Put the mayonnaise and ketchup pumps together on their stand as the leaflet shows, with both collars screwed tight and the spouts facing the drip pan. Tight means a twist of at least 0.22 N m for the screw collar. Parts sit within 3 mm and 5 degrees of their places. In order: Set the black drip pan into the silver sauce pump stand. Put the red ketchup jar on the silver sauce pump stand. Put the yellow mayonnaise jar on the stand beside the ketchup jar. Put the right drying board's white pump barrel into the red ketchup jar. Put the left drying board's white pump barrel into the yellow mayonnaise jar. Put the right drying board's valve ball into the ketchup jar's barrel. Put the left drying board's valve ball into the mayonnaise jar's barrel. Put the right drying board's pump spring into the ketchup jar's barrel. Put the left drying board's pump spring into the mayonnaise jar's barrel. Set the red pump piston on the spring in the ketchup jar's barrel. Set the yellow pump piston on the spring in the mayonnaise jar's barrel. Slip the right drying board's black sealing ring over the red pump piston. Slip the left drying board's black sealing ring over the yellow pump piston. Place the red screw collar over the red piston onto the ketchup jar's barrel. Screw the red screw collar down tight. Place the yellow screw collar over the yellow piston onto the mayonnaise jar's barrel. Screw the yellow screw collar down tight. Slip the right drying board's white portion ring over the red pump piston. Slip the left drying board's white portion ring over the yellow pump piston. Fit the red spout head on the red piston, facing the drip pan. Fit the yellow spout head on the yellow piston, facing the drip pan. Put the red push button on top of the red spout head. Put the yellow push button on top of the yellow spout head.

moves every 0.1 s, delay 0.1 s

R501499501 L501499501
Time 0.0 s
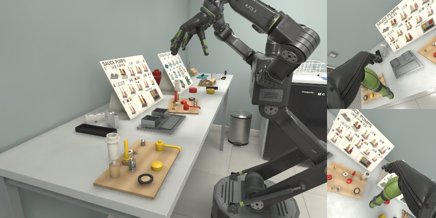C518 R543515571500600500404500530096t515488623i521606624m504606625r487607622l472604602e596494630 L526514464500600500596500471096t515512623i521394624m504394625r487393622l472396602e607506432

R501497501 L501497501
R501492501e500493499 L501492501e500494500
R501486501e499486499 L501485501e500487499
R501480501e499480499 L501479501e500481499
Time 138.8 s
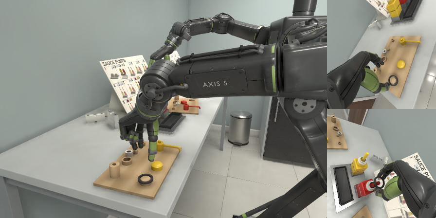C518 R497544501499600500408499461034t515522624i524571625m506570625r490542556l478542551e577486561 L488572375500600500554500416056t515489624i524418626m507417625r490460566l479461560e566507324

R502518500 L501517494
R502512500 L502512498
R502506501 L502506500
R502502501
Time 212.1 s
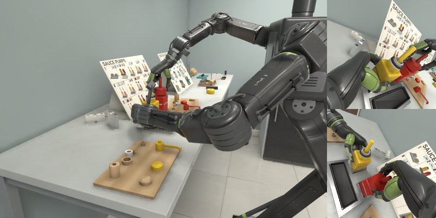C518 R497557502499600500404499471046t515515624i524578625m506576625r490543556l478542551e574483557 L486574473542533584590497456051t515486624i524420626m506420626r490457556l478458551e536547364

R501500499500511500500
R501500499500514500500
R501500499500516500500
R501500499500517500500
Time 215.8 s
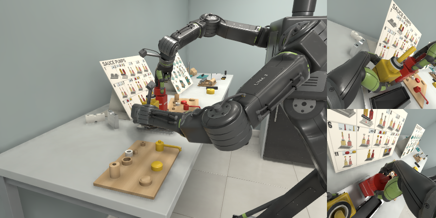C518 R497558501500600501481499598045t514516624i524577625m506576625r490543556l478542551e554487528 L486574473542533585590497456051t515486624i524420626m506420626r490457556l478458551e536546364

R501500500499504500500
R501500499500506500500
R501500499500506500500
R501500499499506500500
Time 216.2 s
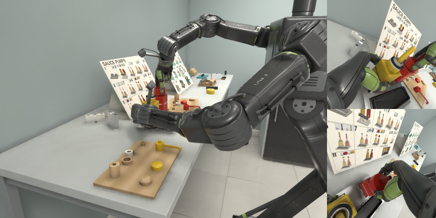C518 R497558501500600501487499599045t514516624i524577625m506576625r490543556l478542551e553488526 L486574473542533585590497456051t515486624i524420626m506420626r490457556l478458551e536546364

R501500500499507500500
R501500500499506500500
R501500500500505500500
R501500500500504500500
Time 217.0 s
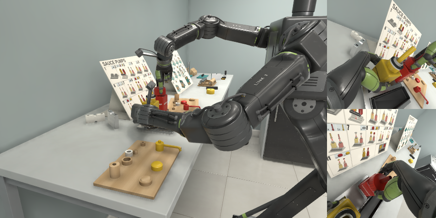C518 R497558501500600500497500600045t513516624i525577625m506576625r490543556l478542551e552489525 L486574473542533585590497456051t515486624i524420626m506420626r490457556l478458551e536546364

Rt499500500i500499500m500499500
Rt500498500i500502500m500502500
Rt501496500i500504500m500504500
R501499500t502490500i499511500m500511500r500499502l500499501
Rt503485500i499515500m500517500r500498504l501497503
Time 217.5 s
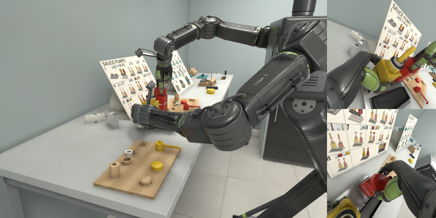C518 R497558501500600500498500600051t513513624i525580625m506579625r490543556l478542551e552489525 L486574473542532585590497456051t515486624i524420626m506420626r490457556l478458551e536546364

Rt502489500i499510500m500517499r500499503l500499504
Rt501495500m500507500r500499506l500499503
Rm500499500l500501504
Rt500501500r500499505l501499504
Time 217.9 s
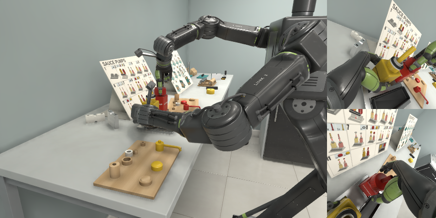C518 R497558501500600500499500600078t514501624i524592625m506595625r490541562l478540555e552489525 L486574473542532585590497456051t515486624i524420626m506420626r490457556l478458551e536546364

Rr500500502l501499504
Rr500500502
hold
hold
R502493500500498500500e501494498
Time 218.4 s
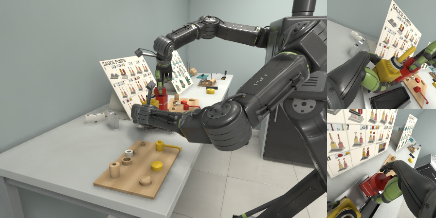C518 R497558501500600500499500600075t514502624i524592625m506592625r490540566l479539559e552489525 L486574473542532585590497456051t515486624i524420626m506420626r490457556l478458551e536546364

R502485500500496500500
R502474500500492500500
R503466501500490500500
R504463502500489500500
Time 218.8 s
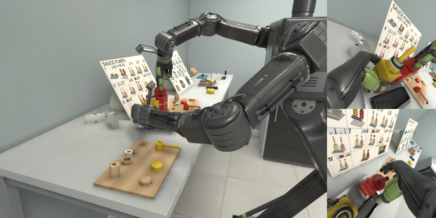C518 R497550501500600500490500600075t514502624i524592625m506592625r490540566l479539559e555483527 L486574473542532585590497456051t515486624i524420626m506420626r490457556l478458551e536546364

R506465506500488500500
R516476519500487500500e519480527
R526488532500488500500
R532496540500488500500
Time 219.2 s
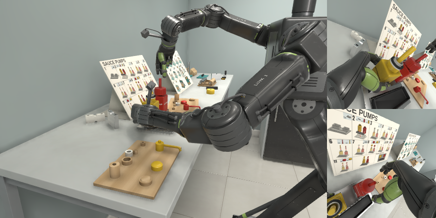C518 R502538506500600500472500596075t514502624i524592625m506592625r490540566l479539559e563474538 L486574473543532585590497456051t515486624i524420626m506420626r490457556l478458551e536546364

R532499542500489500500
R531503542500491500500
R529506541500493500500e536503539
R528509541500493500500e538506536
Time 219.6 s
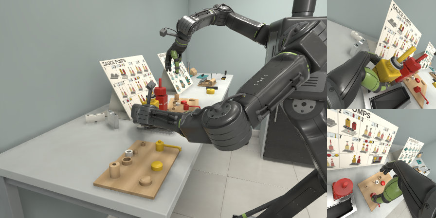C518 R513538522500600500459500591075t514502624i524592625m506592625r490540566l479539559e575474553 L486574473542533584590497456051t515486624i524420626m506420626r490457556l478458551e536546364

R528510542500494500500m500499500e540511535
R528511542500494499500e543514532
R528511542500494499500e546516529
R527511541500494500500e548519526
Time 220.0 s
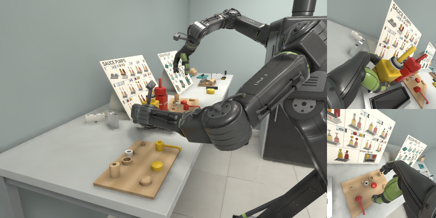C518 R526544542500600500449500586075t514502624i524592625m506592625r490540566l479539559e598480572 L486574473542532585590496456051t515486624i524420626m506420626r490457556l478458551e536547364

R526510541500494500500e549520523
R527510542500493500500e551523519
R527510542501493500500i500499500e553527515
R527511540501494500500e552532510
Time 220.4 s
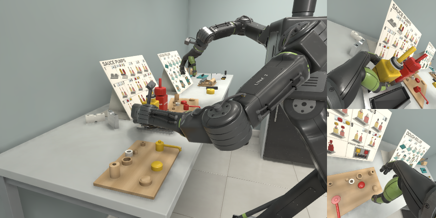C518 R538549560500600500441500581075t514502624i524592625m506592625r490540566l479539559e621490580 L487574473543533584590497456051t515486624i524420626m506420626r490457556l478458551e536546364

R527511539500494500500
R528511540500494500500
R529512541500494500500
R529512541501494500500
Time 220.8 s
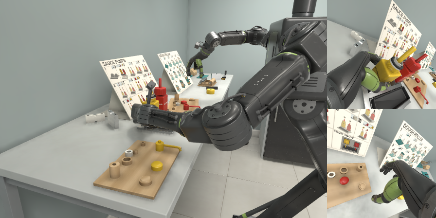C518 R549554578500600500434500575074t514502624i524591625m506592625r490540566l479539559e642504580 L487574473542533584590497456051t515486624i524420626m506420626r490457556l478458551e536547364

R529511541501493500500t501501500
R528510540500493500500
R527510540500494501500
R526511539501494500500
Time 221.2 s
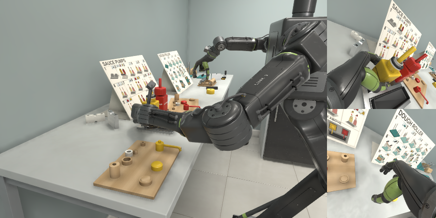C518 R561559596500600499427500568074t515503624i524591625m506592625r490540566l479539559e658513575 L487574474542533584590497456051t515486624i524420626m506420626r490457556l478458551e536547364

R526513539501494500500e517512491
R527514539500494500500e515511491
R529516538500495500500e512509492
R527516535
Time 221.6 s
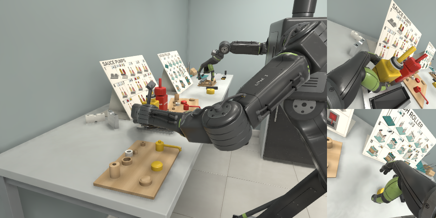C518 R571565611500600499422500562073t515503624i524591625m506592625r490540566l479539559e663517572 L487574473542533584590496456051t515486624i524420626m506420626r490457556l478458551e536547364

R524518532
R518516523
R512515514
R506514506
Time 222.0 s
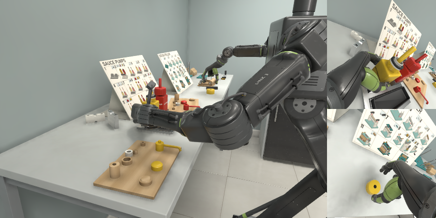C518 R581573625500600500420500560073t515503624i524591625m506592625r490540566l479539559e665517571 L487574474542533584590496456051t515486624i524420626m506420626r490457556l478458551e536546365

R502511501
R501507498
hold
hold
